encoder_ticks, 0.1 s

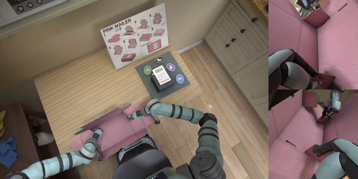R joints 23 44 -38 117 84 -77 -2, 352 -115 919, 0 0 -100, 26 97 0, 81, tips 13 -11 103, 18 87 105, 3 90 106. L joints 85 55 -121 127 19 -52 95, 369 136 920, 19 14 -97, -62 79 0, 0, tips 13 -33 104, 14 -41 105, 5 -38 53. Torso joints 350. Base. Camera 262 -54 1940, 24 -12 -96, -45 -89 0
2310,2549,1611,3378,3006,1167,2026,81,13,-11,103,18,87,105,3,90,106,3018,2674,669,3495,2263,1460,3127,0,13,-33,104,14,-41,105,5,-38,53,350,0,0,2048

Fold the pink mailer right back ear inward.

2311,2549,1611,3377,3007,1167,2026,81,12,-11,103,18,89,105,3,90,105,3009,2668,677,3482,2275,1460,3140,0,19,-70,80,23,-7,77,5,-38,53,350,0,0,2048
